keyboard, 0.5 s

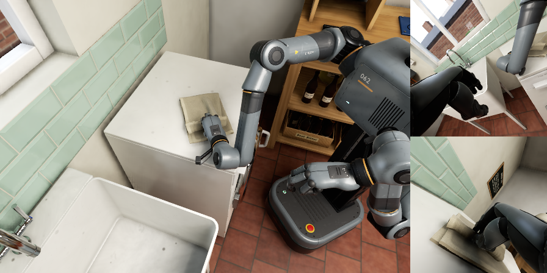R -12 787 659, -18 70 69, -17 -71 68, 4, tips 17 34 123, 24 55 126, 6 55 125, -13 41 60. L 249 622 304, -26 97 2, 96 26 -8, 38, tips 17 -19 124, 26 -74 125, 6 -74 125, -13 -40 67. Camera 825, -1 80 60, 100 2 0

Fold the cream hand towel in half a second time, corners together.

R> z14 thumb 0 -7 1 index 1 7 -1 middle 0 5 1 ring 0 0 4
